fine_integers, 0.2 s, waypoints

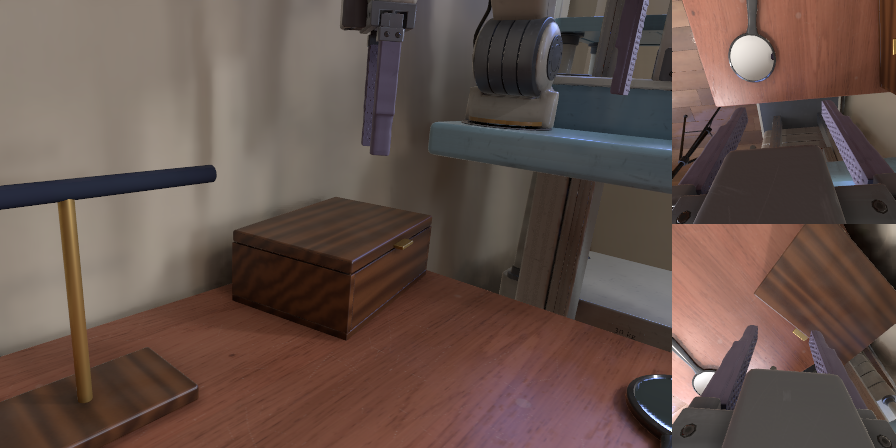R 635 -165 195, 0 0 -100, -70 -72 0, 55. L 542 66 262, 0 0 -100, 0 -100 0, 80. Camera 1026 130 249, -73 -63 -28, -67 74 6
63474,-16457,19494,29098,-11828,88,5544,54176,6618,26189,31416,-1,-13,8000

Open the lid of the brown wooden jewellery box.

59804,-15743,16580,26920,-16253,-33,5144,54171,6616,26197,31416,-1,-1,8000
